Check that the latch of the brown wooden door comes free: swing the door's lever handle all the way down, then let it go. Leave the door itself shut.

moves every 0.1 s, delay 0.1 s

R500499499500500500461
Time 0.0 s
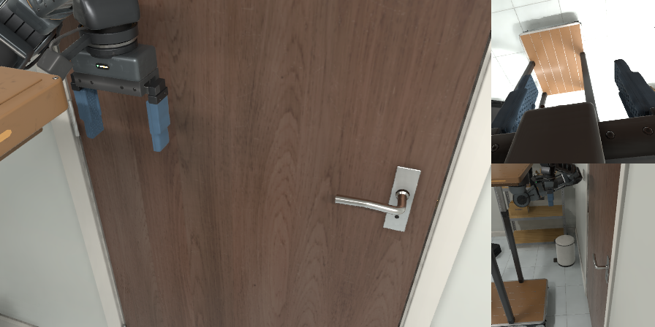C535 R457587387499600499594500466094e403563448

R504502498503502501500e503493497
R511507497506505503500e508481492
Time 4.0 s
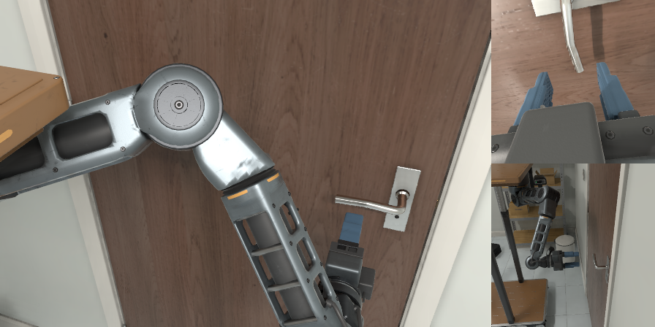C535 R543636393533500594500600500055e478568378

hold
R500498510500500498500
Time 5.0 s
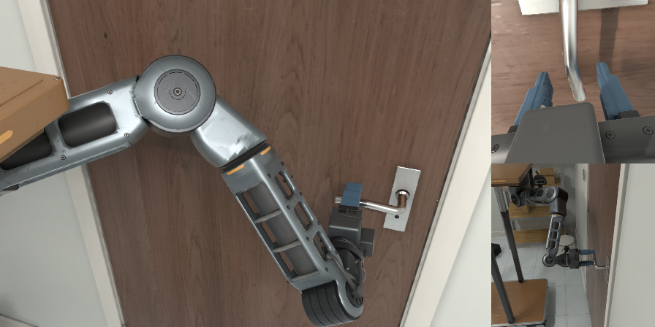C535 R548636415533500594509600497055e474572393

Re498504506
hold
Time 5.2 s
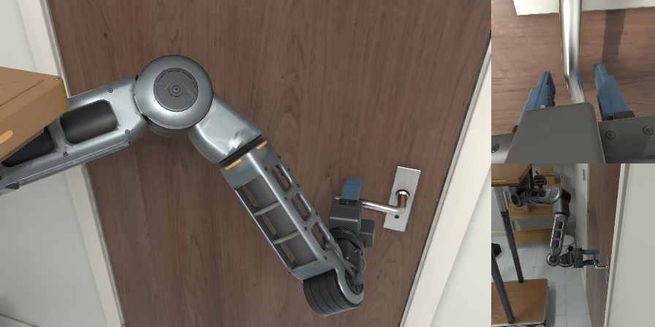C535 R549636419533500595511599496045e473574396

R499498499500500500465
hold
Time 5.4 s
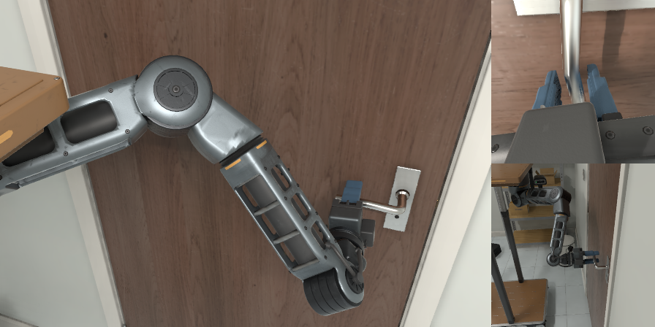C535 R549636419533500595511599496034e473574397

hold
hold
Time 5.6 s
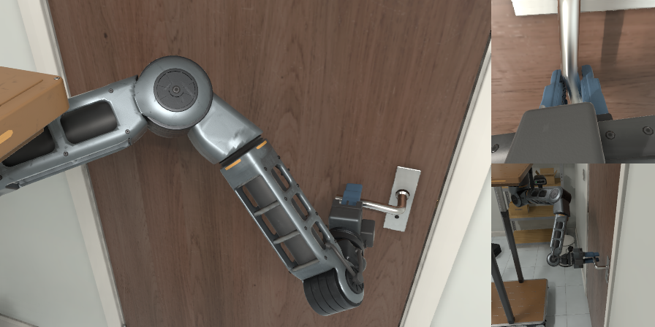C535 R549636419533501595510599496020e473574397

R499496500
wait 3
R499500499499500495500
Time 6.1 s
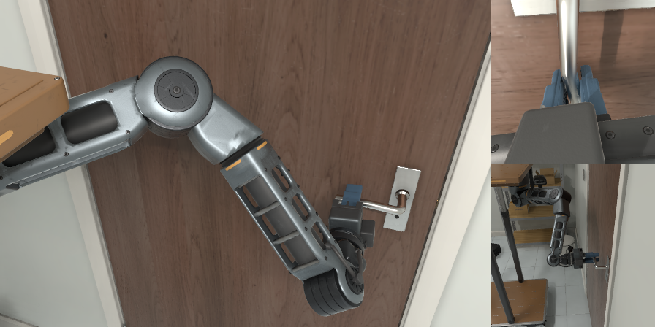C535 R549636419533501595510599496020e473574396

R499504499497500489500
R500509499495501485500
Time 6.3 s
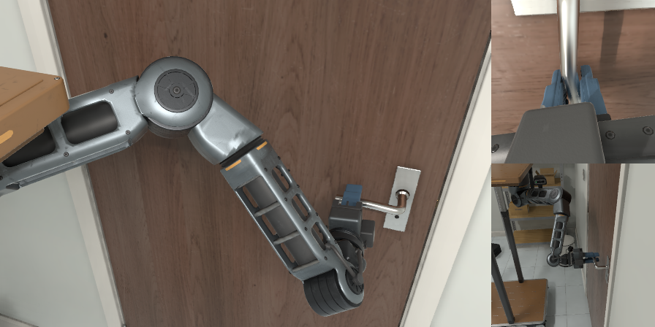C535 R549637419533500595513599496020e473575397

R501512499495501483500
R502513499495500482500
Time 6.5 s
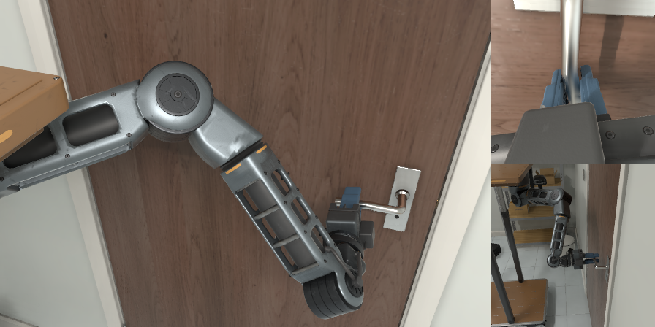C535 R549639419533500594523597492020e473577397

R503513499494500482500
R504512498494500482500
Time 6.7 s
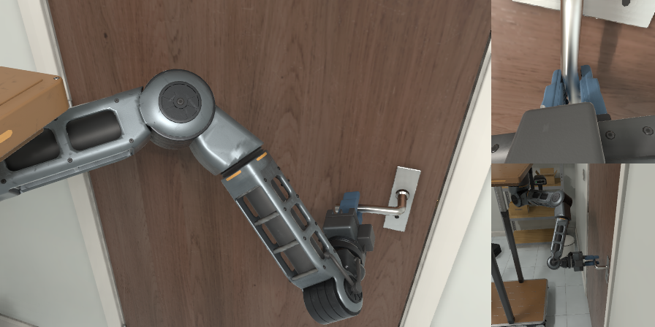C535 R550641418533500594536593488020e473581398

R505512498494500482500
R506511498494501483500
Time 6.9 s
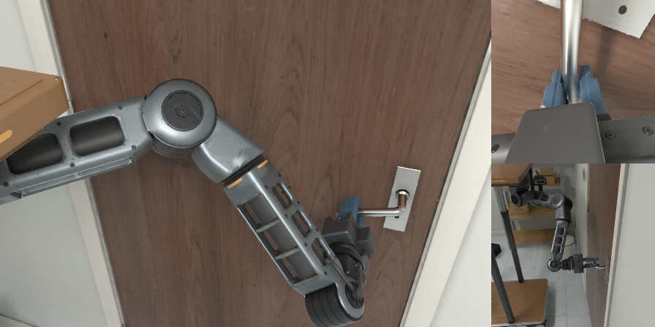C535 R551644418533500595548586484020e474584398

R507511498494501483500
R507509498495501484500
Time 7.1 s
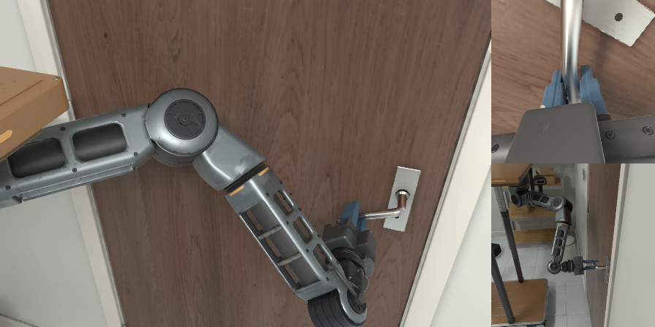C535 R552647418533500595558579480020e474588398

R507508498495500485500
R506506498496500488500
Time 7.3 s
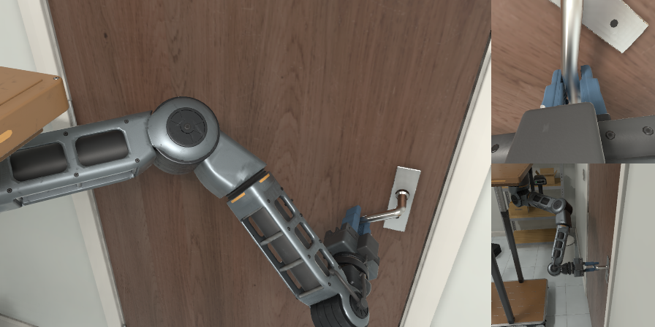C535 R553649417533500594567570477020e474591398

R505503499497500492500
R505503499498501494500
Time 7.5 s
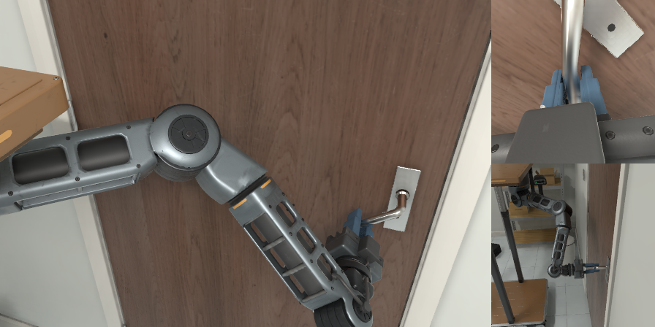C535 R554650417532500595573564476020e475594397

hold
hold
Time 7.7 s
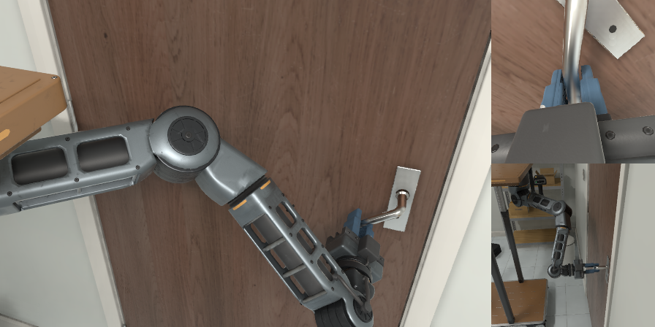C535 R554650417532499595575562475021e475594397

R502500500500501503500
R499497501502501509500
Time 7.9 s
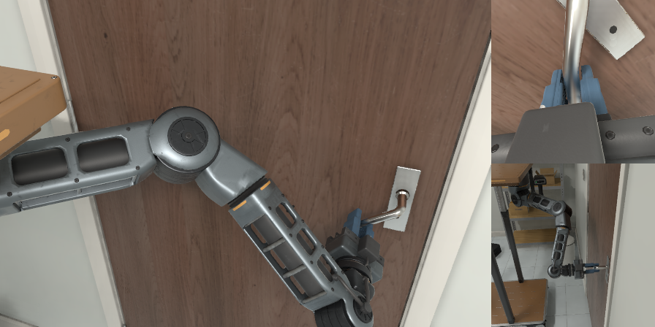C535 R554650417532499595575562476021e475594397

R496492502504501514500e497489505
R493488502505501518500
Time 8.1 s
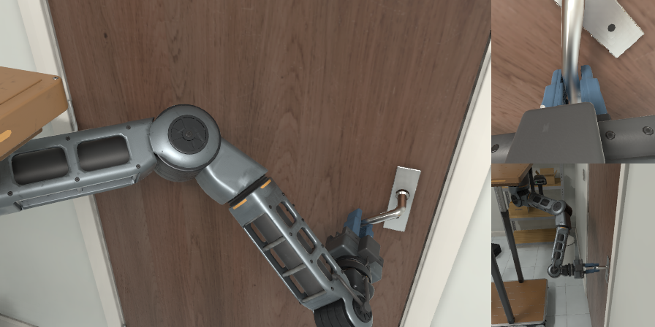C535 R554650417532500595571566476020e475593397

R493486502506500520500
R494485502506500520500
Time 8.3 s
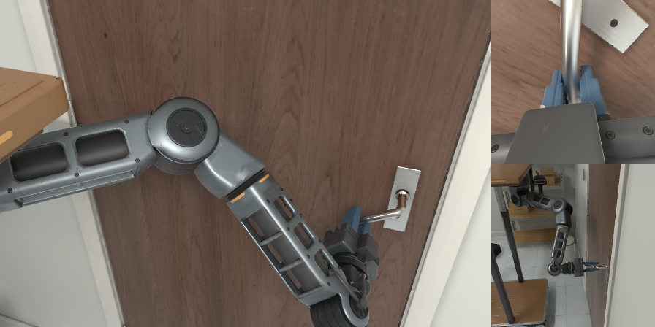C535 R552648417533500594562575478020e474590398

R495484501506500519500
R495484501506500519500
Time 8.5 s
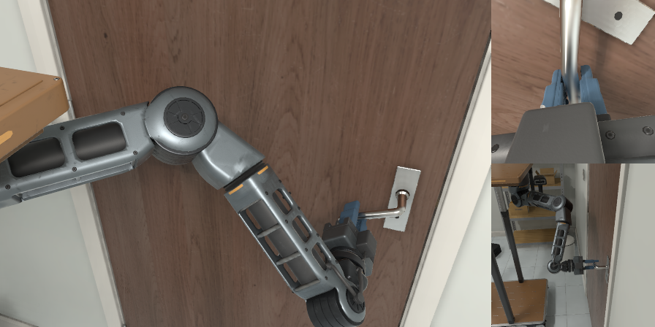C535 R551645418533500594551584482020e474586398

R496483501506500519500
R497483501506500519515
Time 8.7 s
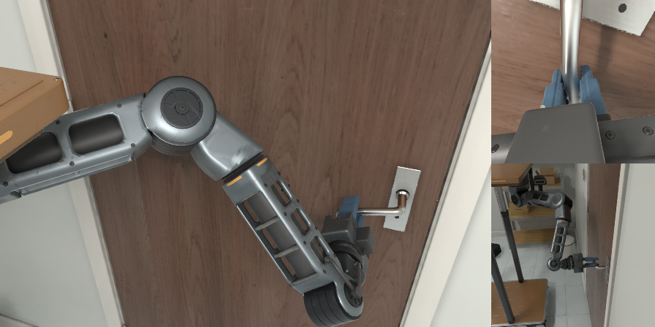C535 R550642418533500594539591486020e473581398

R498485500506499517512
R499488500505499514518
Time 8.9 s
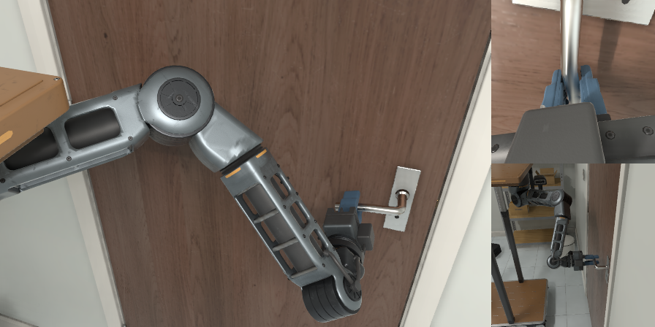C535 R549639418533500594526596490020e473577397

R499492500
R499496500501500503500
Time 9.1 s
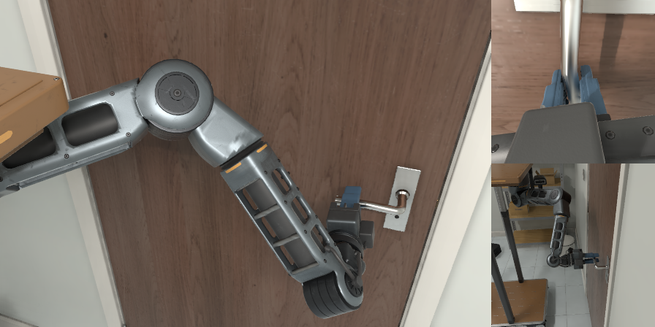C535 R549637419533500594516599495023e473575396

hold
hold
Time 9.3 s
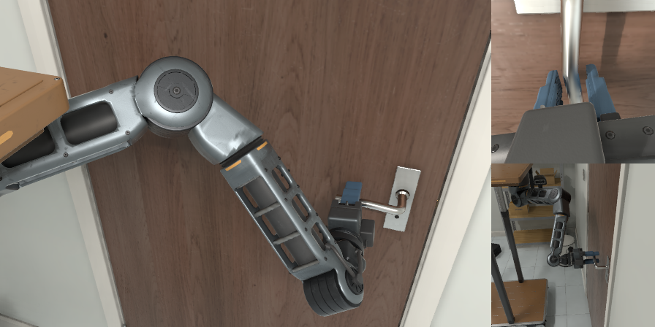C535 R549636419533500594513599495032e473574396

hold
R498498497500500500540
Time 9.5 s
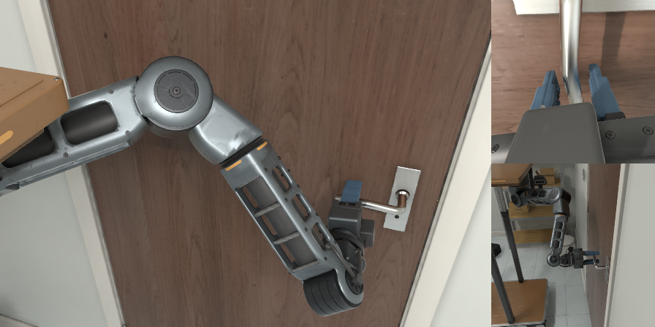C535 R549636419533500594513599495038e473574396

R495498487500500500540
R491498475500500499540
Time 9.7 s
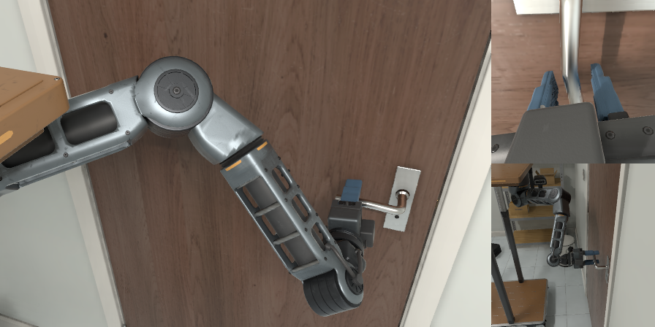C535 R549636418533500594513599495047e473574396

R488498464500500499539e505502491
R486499458500500500500
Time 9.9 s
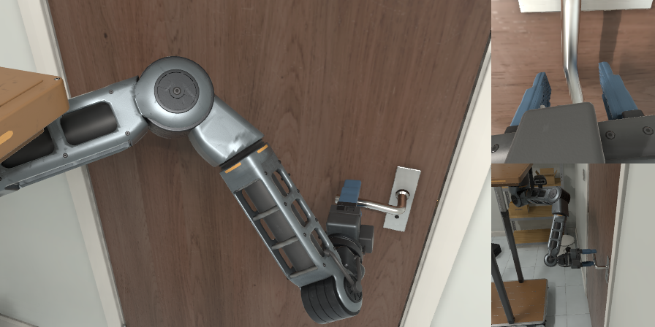C535 R548636414533500594513599495065e474573394

R485499456
R485498456
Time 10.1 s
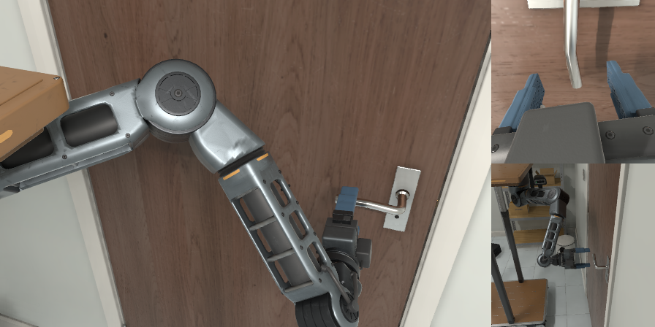C535 R545636405533500594513599495078e475574392

R487498461e508497477
R490498469e508492473
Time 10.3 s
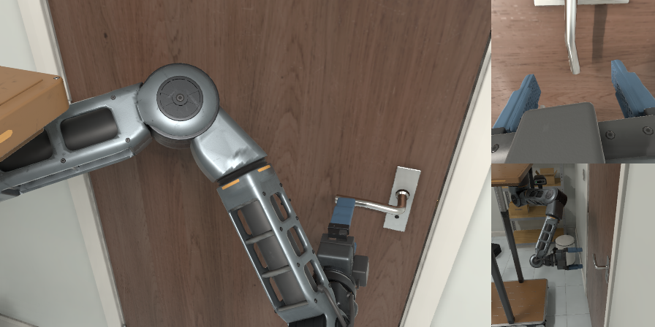C535 R541636396533500594513599495092e476574388

R494497482e505493481
R497498493
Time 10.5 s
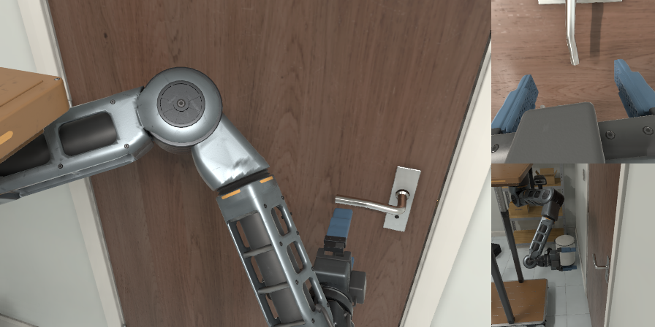C535 R539636390533500594513599495094e478572382

hold
hold
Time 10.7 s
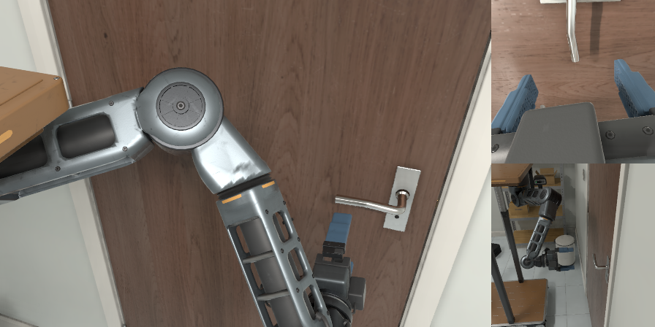C535 R539636388533500594513599496094e478572381

hold
hold
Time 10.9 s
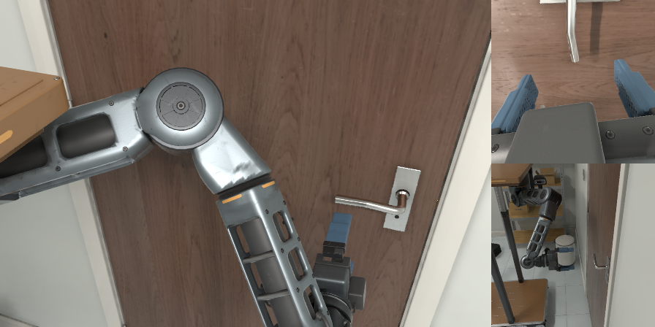C535 R539636388533500594513599495094e478572381

hold
hold
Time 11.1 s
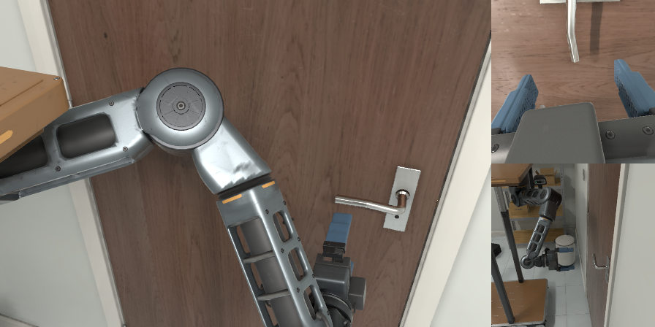C535 R539636388533500594513599495094e478572381

hold
hold
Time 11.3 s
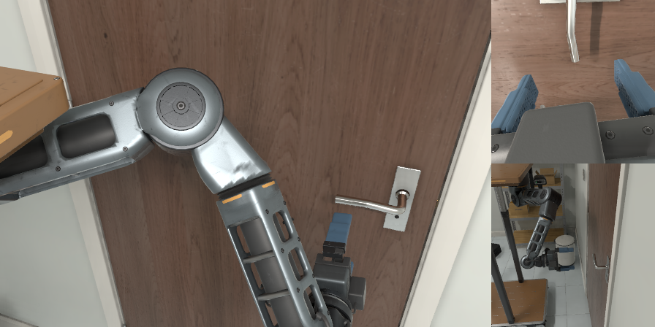C535 R539636388533500594513599495094e478572381

done
